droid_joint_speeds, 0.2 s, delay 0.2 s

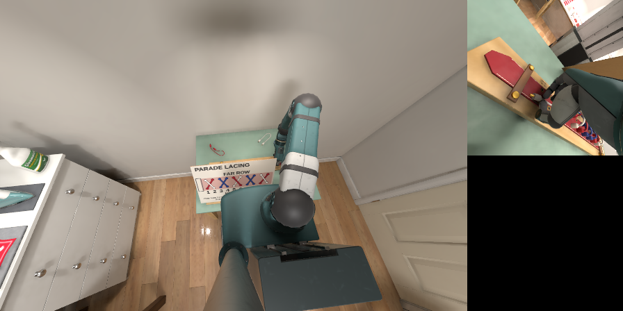R joints 22 78 82 59 163, 412 -145 24, 2 18 -98, -99 14 0, 2, tips 17 34 106, 18 59 108, 6 44 74. Torso joints 833. Base. Head -6 63. Camera 3 167 965, 45 -4 -89, -10 -100 0

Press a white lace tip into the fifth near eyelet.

[0.00, 0.01, -0.01, 0.01, 0.00, 1.00, 0.000, 0.015, 0.000, -0.003, -0.015, -0.002, 0.000, 0.000, 0.000, 0.000, 0.000, 0.000, 0.00, 0.00, 0.00]
